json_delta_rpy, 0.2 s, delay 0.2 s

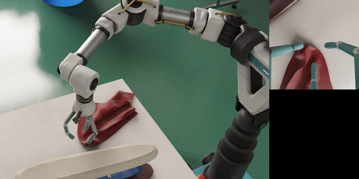R 656 -222 55, 0 0 -100, 25 -97 0, 59, tips 0 -36 199, 31 18 199, -31 18 200. Base. Camera 1145 724 1336, -43 -58 -69, -86 49 12

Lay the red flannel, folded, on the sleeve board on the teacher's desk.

{"arm": {"position": {"x": -11.7, "y": -8.5, "z": 42.0}, "rotation": {"roll": -0.2, "pitch": 0.4, "yaw": -1.0}}}
